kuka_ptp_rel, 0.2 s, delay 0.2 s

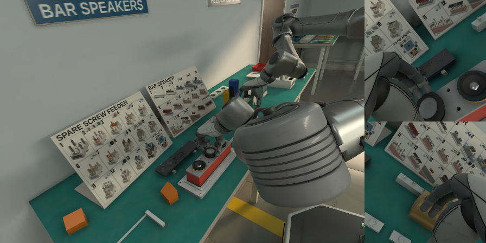R joints 80 48 -99 139 35 -91 125, 517 -85 159, 2 0 -100, 99 -16 1, 59, tips 12 14 134, 25 89 135, 7 88 135, -11 44 71. L joints 62 65 -92 124 23 -57 90, 590 196 92, 1 -2 -100, -99 17 -2, 44, tips 14 -20 134, 25 -81 136, 7 -81 135, -11 -45 64. Torso joints 705. Base. Camera 347 744 565, 48 -73 -49, -86 -49 -11

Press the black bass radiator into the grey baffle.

R: GRIP(59.2)
L: PTP_REL {A1 -0.03, A2 -0.08, A3 0.00, A4 -0.11, A5 -0.03, A6 0.04, A7 -0.01}
L: GRIP(29.4)
